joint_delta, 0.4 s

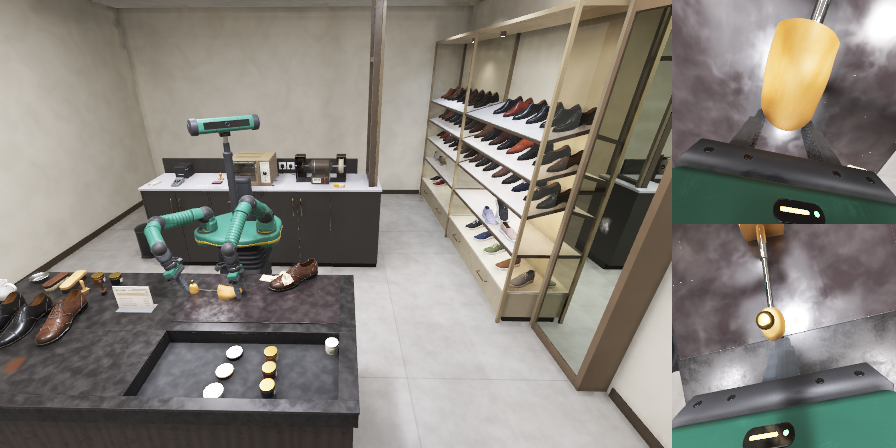R joints 41 80 86 78 -63 76 -56, 588 -127 983, 0 34 -94, 100 0 0, 0. L joints -5 48 3 75 -10 58 -79, 594 169 972, 0 11 -99, -100 0 0, 58. Torso joints 687. Base. Camera 2011 717 2045, -90 -3 -43, -3 100 0

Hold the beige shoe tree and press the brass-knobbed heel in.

R493508507500491501510501 L500501502499502499499496 B500500500
